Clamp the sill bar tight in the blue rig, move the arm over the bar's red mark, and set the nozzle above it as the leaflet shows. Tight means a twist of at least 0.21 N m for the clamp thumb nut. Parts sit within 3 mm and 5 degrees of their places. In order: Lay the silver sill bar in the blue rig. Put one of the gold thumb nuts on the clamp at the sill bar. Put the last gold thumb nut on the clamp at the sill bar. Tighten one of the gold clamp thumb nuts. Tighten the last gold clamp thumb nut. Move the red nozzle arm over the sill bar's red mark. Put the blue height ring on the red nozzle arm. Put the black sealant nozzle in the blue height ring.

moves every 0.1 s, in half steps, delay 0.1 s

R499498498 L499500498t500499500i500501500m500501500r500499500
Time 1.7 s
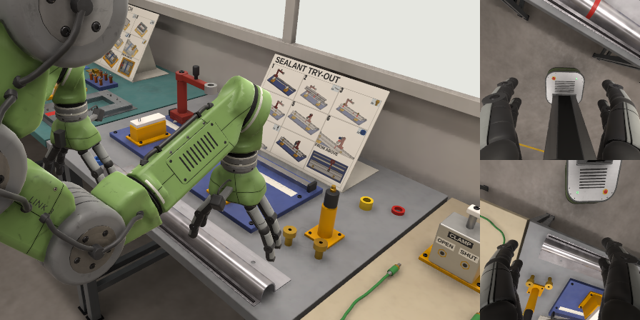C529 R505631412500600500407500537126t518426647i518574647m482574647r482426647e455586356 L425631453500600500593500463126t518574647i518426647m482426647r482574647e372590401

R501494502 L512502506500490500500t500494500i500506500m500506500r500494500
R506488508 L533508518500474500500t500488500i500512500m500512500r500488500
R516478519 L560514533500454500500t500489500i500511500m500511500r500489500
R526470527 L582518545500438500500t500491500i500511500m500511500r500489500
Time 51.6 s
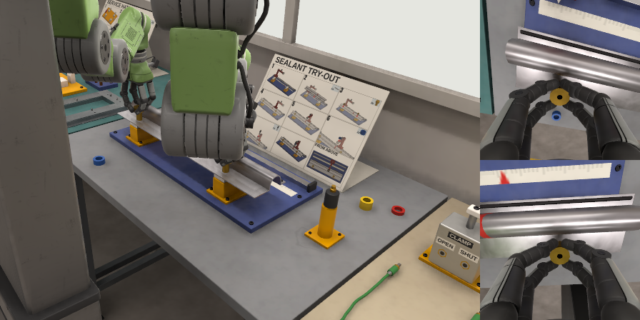C529 R499641503500600499566500425004t519490645i518510645m482510646r482490646e495566426 L431641576500600500582500443000t519507644i518492644m482488645r482511646e430580498

R501498497502492499500m500501500 L500496496502490499500t499512502i500490502m500493501r500507501
R501498497500486500500t500498500i500501500m500501500r500498500 L500496496502486499500t500513502i500488502m500491501r500510501
R501498497500472500500t500498500i500502500m500502500r500498500 L500498496500472500500t500510502i500488502m500491501r500510501
R501500497500452500500t500496500i500503500m500503500r500497500 L501498497500452500500i500493501r500506500
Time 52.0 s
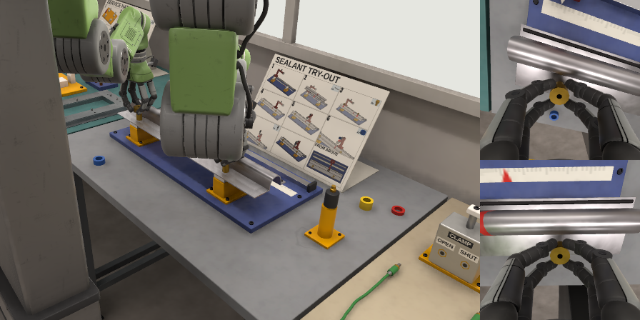C529 R499641503500600500572500431008t519488646i518512646m482511646r482487646e495566426 L431641576500600501587500450021t518519646i518482646m482481646r482519646e430580498

R501500497500424500500t499491500i500509500m500510500r500492500 L502498499500424500500t500501500i500498500m500498500r500502500
R501498497500402500500t499492501m500511501r500491500 L500498500500402500500
R500498496500390500500m500510501r500494500 L499498498500390500500m500501500
R498500496500388500500i500502501m500503501 L499496498500388500500
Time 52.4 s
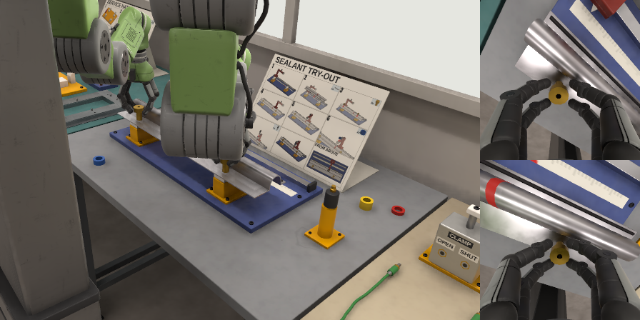C529 R500641503500600500598500481024t519480646i518520646m482521646r482479646e495568426 L431641576500600500600500505027t518521646i518478646m482478646r482522647e430582498

R498500496500388500500 L500498496500388500500
R500498496500388500500m500498500 L498498496500388500500
R500498496500388500500e501520502 L500498496500388500500e499504503
R500500496500388500500 L501496497500388500500
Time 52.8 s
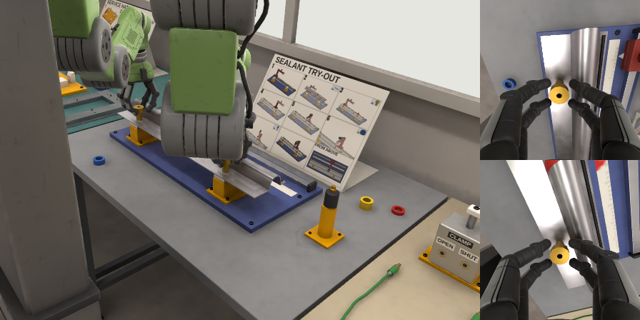C529 R499641503500600500581500558026t518479647i518521647m482522647r482478646e495572426 L431641576500600500565500576027t518521646i518478646m482478646r482522647e430584499

R499500498500388500500 L500498496501388502500
R499498498500388500500 L500498496501388502500
R499498498500388500500 L500498496500388500500
R501496497500388500500 L499496498500388500500
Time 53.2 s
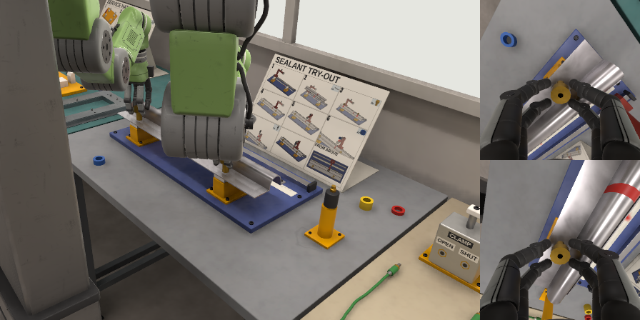C529 R499641503500600500524500597026t518479647i518521647m482522647r482478646e495574426 L431641575499600500500500600027t518521646i518478646m482478646r482522647e430585498

R499498498500388500500 L499496498500388500500
R498500496500386500500 L499498498500386500500
R498500496500388500500 L499498498500388500500
R500500496500388500500 L499498498500388500500
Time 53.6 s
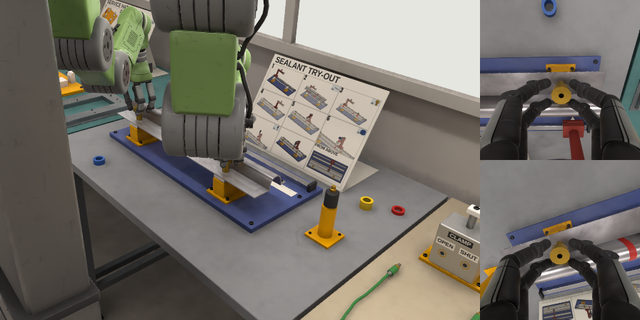C529 R499641503500600500438500578026t518479647i518521647m482522647r482478646e495577425 L431641576500600500421500561027t518521646i518478646m482478646r482522647e430588499

R501500497500388500500 L499496498500388500500
R501498497500388500500 L499496498500388500500
R499498498500388500500 L501498497500388500500
R499498498500388500500 L501498497500388500500
